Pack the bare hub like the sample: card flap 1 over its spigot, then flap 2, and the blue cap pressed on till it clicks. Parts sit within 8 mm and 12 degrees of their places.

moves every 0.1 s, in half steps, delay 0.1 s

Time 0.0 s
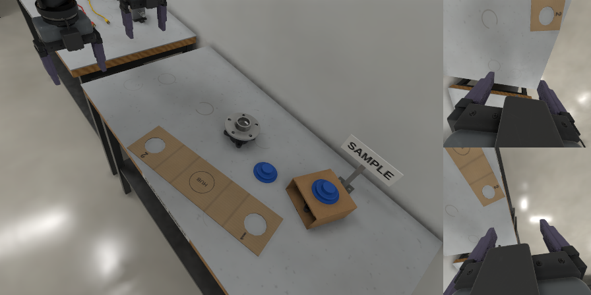C551 R432604378499600501422500437094e342562394 L457605437500600501423500436094e393560500

hold
B500501494
B500505480
B499509463
B499512449
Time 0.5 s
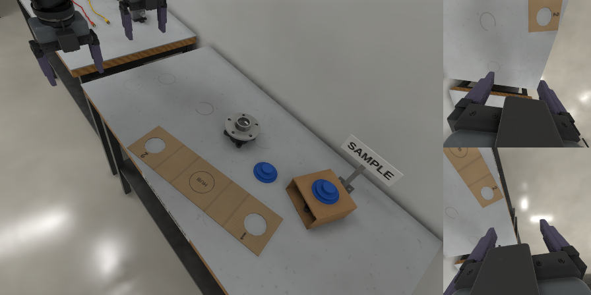C551 R430604376499600501420500440094e341562395 L457605434500600501421500439094e395560500

B499514441
B499514441
B499512449
B499508462
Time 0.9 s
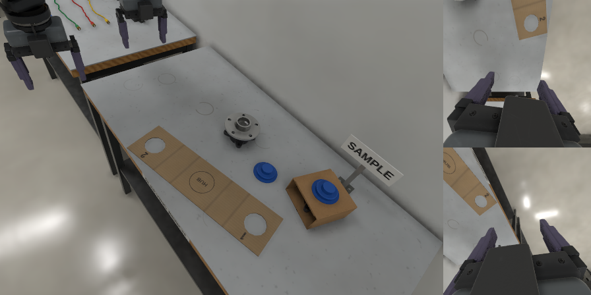C551 R421604369500600501411500455094e337562403 L458605422500600501411500454094e407560497

B500504480
hold
hold
hold
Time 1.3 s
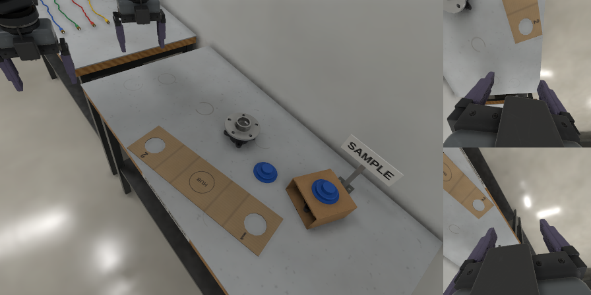C551 R418604367500600501408500460094e335562407 L458605417500600501409500459094e413560495

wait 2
R500502500 L500502500
R500508500e500508500 L500508500e500508500
R500522500e500522500 L500522500e500522500
R500534500e500536500 L500534500e500536500
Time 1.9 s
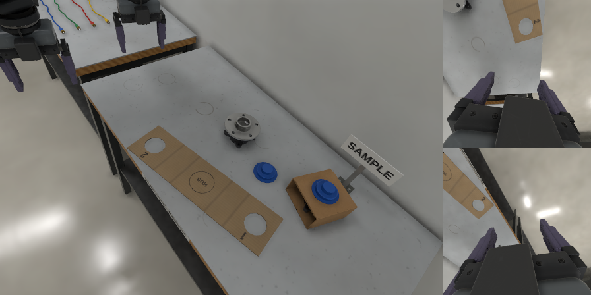C551 R418605367500600501408500460094e335563406 L458606418500600501409500458094e412561495

R500546500e499542501 L500546500e500542500
R500552500e499542501 L500552500e499542501
R500546500e499542501 L500546500e499540501
R500542500e500540500 L500542500e500540500
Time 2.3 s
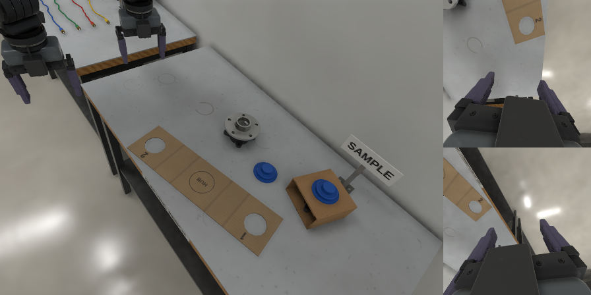C551 R418614367499600501408500460094e335571407 L458615418500600501409500458094e412569495

R500540500e500540500 L500540500e500540500
R500540500e500540500 L500540500e500540500
R500538500e500540500 L500538500e500540500
R500540500e500540500 L500538500e500540500
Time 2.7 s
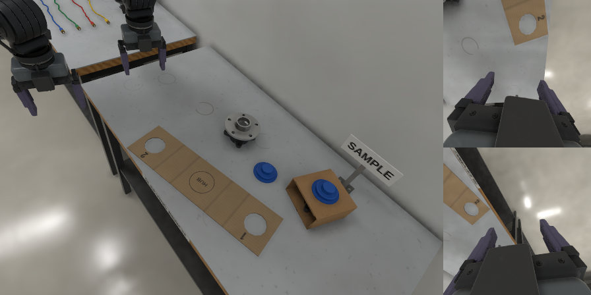C551 R418624367499600501408500460094e335580407 L458625418500600501409500458094e412578495

R500538500e500540500 L500538500e500540500
R500538500e500540500 L500538500e500540500
R500536500e500540500 L500536500e500540500
R500528500e501540499 L500528500e501540499
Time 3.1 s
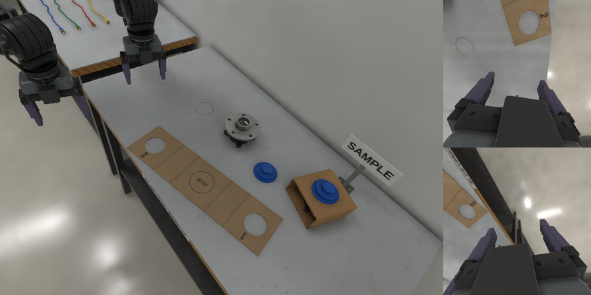C551 R418632367499600501408500460094e335589407 L458633418500600501409500458094e412587495

R500514500e501524499 L500514500e501526499
hold
hold
hold
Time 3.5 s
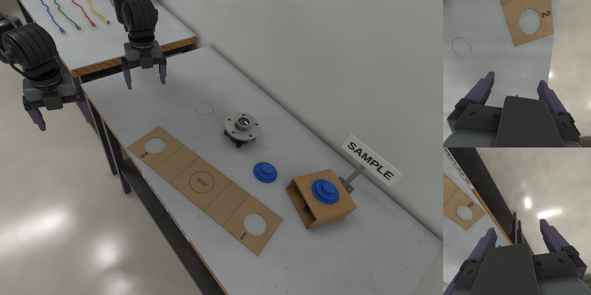C551 R418636367500600501408500460094e335595406 L458637418500600501409500458094e412592495

hold
R508492497490494493460 L513502499499498499460
R518482490482486484460 L527502496496496499460
R525476483473480479460 L549506490494492497460
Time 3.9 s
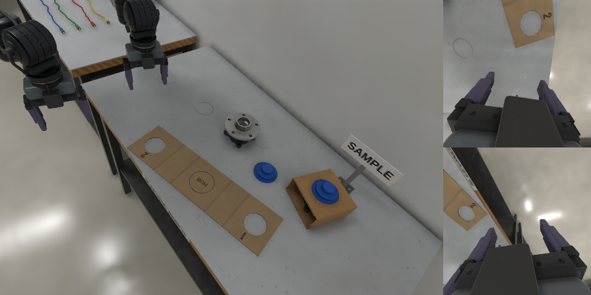C551 R419635366503600496410501457094e334595406 L460637417501600500410501457094e412592495

R528472480466478475500 L572510482493490496500
R533468479465476470500 L589510479492488494460
R534466480465474470500 L595508479492486494460
R533466484465474470500 L596508480493486496460
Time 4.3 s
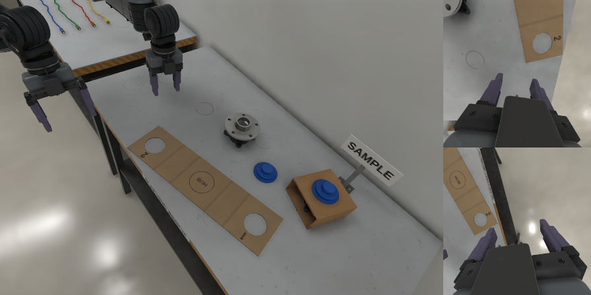C551 R426627362525593474420506441094e325595400 L476639414503600494413500450053e413595485

R533464484465474470500 L599508480494486497460
R531462483465474470460 L599508483500486500469
R531462483466476472460 L598508487504486501500
R525470489473480479460 L596508489504486501500
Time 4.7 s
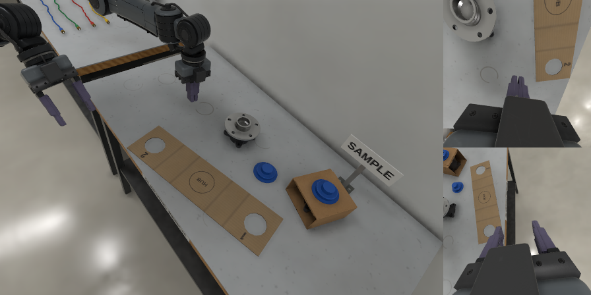C551 R433619359551575458434503425056e314591385 L497641410504600493419499441000e422598470

R518480493482486484460 L592510490504486501500
R508492497492492492466 L593510489506486503500
R501498499497498497500 L596510486506486503500
L596510486506486503500
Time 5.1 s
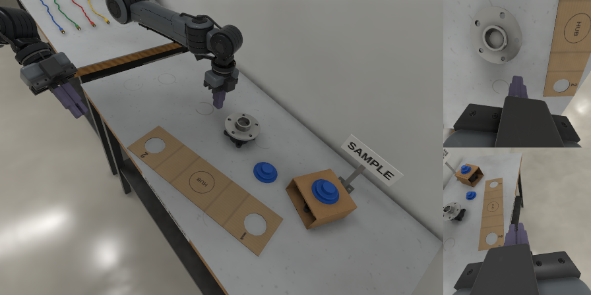C551 R436615358561565455441500419000e311586375 L518643407502600497426500433000e439597460

L591510489503488503500
L574516492503490503500
L555524493503492500500
L530524496
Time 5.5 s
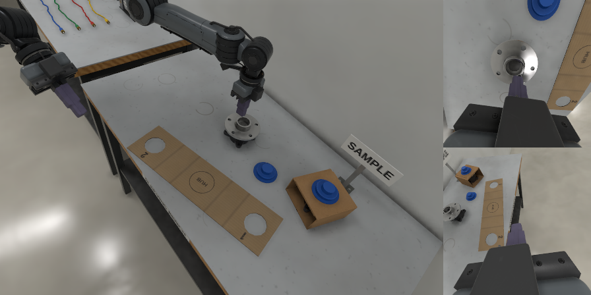C551 R436615358561565455441500419000e311586375 L536647405499600500432500427000e457591450

L510520499500498500500
L501512499
hold
hold
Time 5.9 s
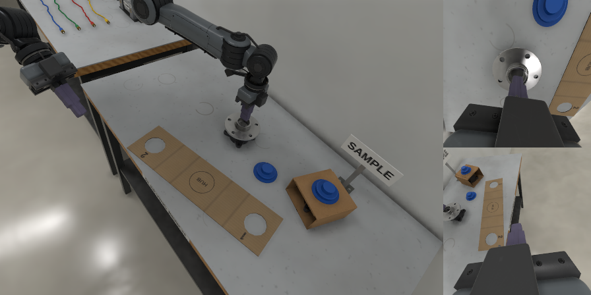C551 R436615358561565455441500419000e311586375 L539650404499600500433500426000e461588448

hold
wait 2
L500510500
L500520500
L500530503
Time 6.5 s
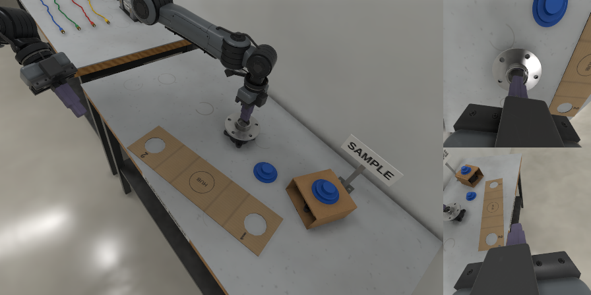C551 R436615358561565455441500419000e311586375 L539651404500600500433500426000e461588448

L501532501500500500522
L501528501
L501520501
L500510500
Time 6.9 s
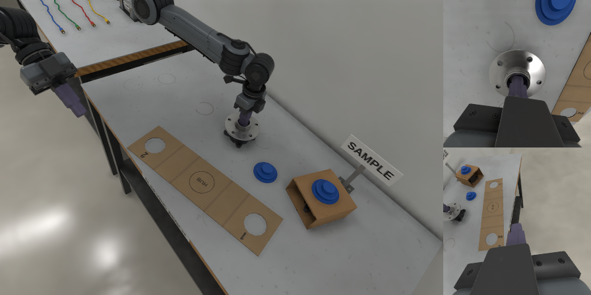C551 R436615358561565455441500419000e311586375 L539657405499600501433500426000e462588448

hold
hold
hold
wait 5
R511490500500490500500 L500490500
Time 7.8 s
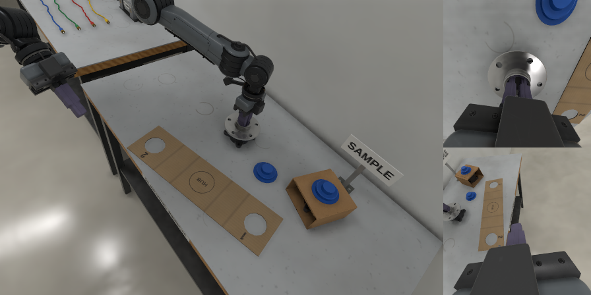C551 R436615358561565455441500419000e311586375 L539659404499600500433500426010e462588447

R521480499500480497500 L499478499
R527472496500472494500 L497458492
R531468494497466494500 L499440479
R535464493497464494500 L494440455
